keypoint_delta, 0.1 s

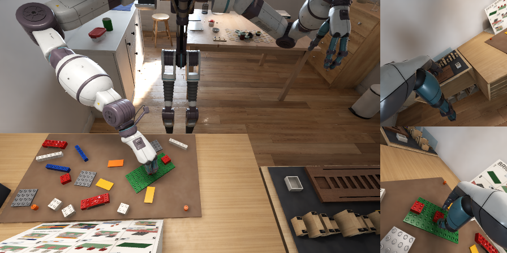R -127 683 386, 3 100 -1, 60 -3 -80, 16, tips 21 33 153, 23 84 155, 9 54 93. L 552 337 721, 0 100 0, -6 0 100, 119, tips 21 13 152, 30 -130 154, 6 -130 154. Base. Camera 748, 4 74 67, 100 -6 0

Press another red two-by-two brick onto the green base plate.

R501501500501500498495501506t500503500i500496500m500500500 L500500500 B500500500
